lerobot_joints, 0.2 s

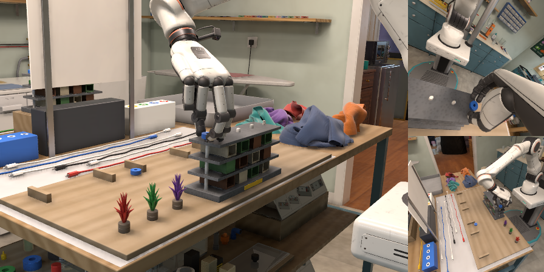R joints -14 29 80 -24 126 167, 519 174 1012, 1 0 -100, -94 34 0, 34, tips 20 38 176, 34 93 178, 9 94 177, -14 58 85, -31 57 77. Torso joints 499. Base. Camera -74 975 1233, 59 -78 -23, -79 -61 3
{"j1.pos": -14.0, "j2.pos": 29.4, "j3.pos": 80.5, "j4.pos": -24.5, "j5.pos": 126.1, "j6.pos": 167.4, "grip.pos": 25, "thumb_x.pos": 20.3, "thumb_y.pos": 38.1, "thumb_z.pos": 176.3, "index_x.pos": 33.7, "index_y.pos": 92.5, "index_z.pos": 177.9, "middle_x.pos": 8.7, "middle_y.pos": 93.6, "middle_z.pos": 177.3, "ring_x.pos": -14.1, "ring_y.pos": 58.1, "ring_z.pos": 84.7, "little_x.pos": -31.1, "little_y.pos": 56.8, "little_z.pos": 77.4, "t1.pos": 498.7, "forward.pos": 0.0, "left.pos": 0.0, "turn_left.pos": 0.0}

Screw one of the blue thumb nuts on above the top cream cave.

{"j1.pos": -14.3, "j2.pos": 29.7, "j3.pos": 80.0, "j4.pos": -25.7, "j5.pos": 127.0, "j6.pos": 165.9, "grip.pos": 25, "thumb_x.pos": 20.5, "thumb_y.pos": 37.8, "thumb_z.pos": 176.1, "index_x.pos": 33.7, "index_y.pos": 93.7, "index_z.pos": 178.0, "middle_x.pos": 8.7, "middle_y.pos": 93.9, "middle_z.pos": 177.3, "ring_x.pos": -14.1, "ring_y.pos": 58.1, "ring_z.pos": 90.7, "little_x.pos": -31.1, "little_y.pos": 56.8, "little_z.pos": 81.4, "t1.pos": 498.7, "forward.pos": 0.0, "left.pos": 0.1, "turn_left.pos": 0.0}
